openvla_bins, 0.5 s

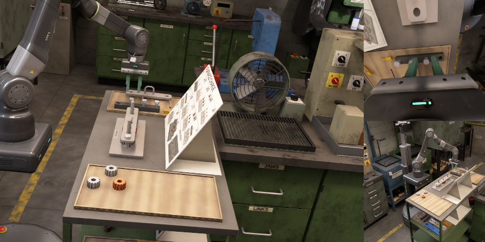R -204 -136 1757, -13 91 40, -99 -10 -9, 35. Base. Camera 737, 13 -90 -41

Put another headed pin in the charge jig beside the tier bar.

123 140 160 128 128 128 81 128 128 128
